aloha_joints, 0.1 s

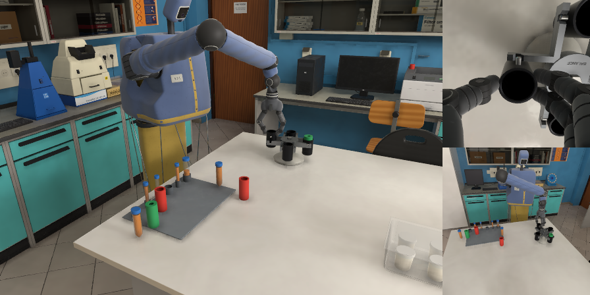R joints 109 -3 -108 105 -67 13 163, 587 236 1056, 1 1 -100, 83 56 1, 44, tips 0 -33 176, 15 33 178, -15 33 178. Torso joints 790. Base. Camera 1724 -1063 1666, -71 59 -38, 65 76 -2
[1.903, -0.055, -1.884, 1.827, -1.166, 0.222, 2.849, 0.29, 0.000, -0.033, 0.176, 0.015, 0.033, 0.178, -0.015, 0.033, 0.178, 0.790, 0.000, 0.000, 0.000]

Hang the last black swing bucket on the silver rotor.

[1.879, -0.058, -1.898, 1.823, -1.158, 0.194, 2.846, 0.19, 0.000, -0.009, 0.168, 0.015, 0.013, 0.173, -0.015, 0.013, 0.173, 0.790, 0.000, 0.000, 0.000]
